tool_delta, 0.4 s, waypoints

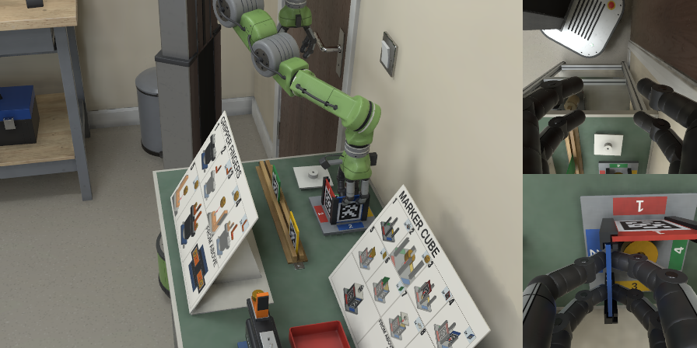R 249 1138 1409, 0 100 2, -21 -2 98, 0, tips 19 -8 146, 18 6 146, -18 6 147, -18 -7 147. L 114 984 1900, 0 100 0, 98 0 18, 49, tips 18 33 146, 18 -33 146, -18 -33 146, -18 33 146. Base. Camera 2025, 1 60 80, 100 -2 0

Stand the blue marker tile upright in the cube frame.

R500500500500500500503t500497500i500504500m500503500r500497500 L500500500500500500499t500500500i500500500m500500500r500500500 B500500500
